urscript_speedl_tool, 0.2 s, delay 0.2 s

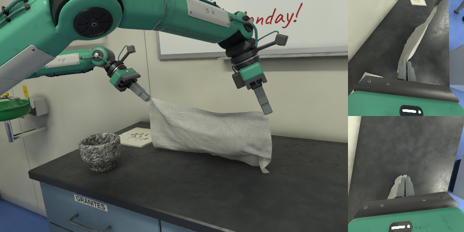R 218 184 693, 37 93 -7, -18 0 -98, 1. L -111 182 961, 69 68 -27, -36 -1 -93, 2. Camera 1228, -2 26 97, 100 8 0

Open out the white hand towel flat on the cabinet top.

speedl(in_tool([-0.115, 0.127, 0.110, -0.04, -0.16, 0.11]), a=5) # right
rq_move(255) # right
speedl(in_tool([-0.132, 0.134, 0.070, -0.03, -0.17, 0.07]), a=5) # left
rq_move(255) # left
